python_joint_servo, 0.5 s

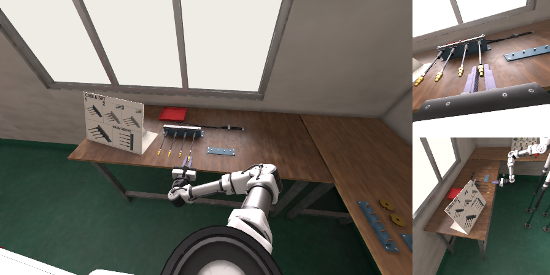R joints 26 69 -131 115 -28 -96 -65, 702 220 817, 98 10 -15, 11 -99 0, 14. Torso joints 686. Base. Camera 249 18 1480, 68 16 -71, 23 -97 0
arm.servo_j([0.455, 1.198, -2.288, 2.013, -0.495, -1.670, -1.142])
arm.gripper.move(0.014)
torso.move(0.686)
base.move(0.000, 0.000, 0.000)

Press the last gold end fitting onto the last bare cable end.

arm.servo_j([0.452, 1.205, -2.270, 1.984, -0.481, -1.635, -1.138])
arm.gripper.move(0.000)
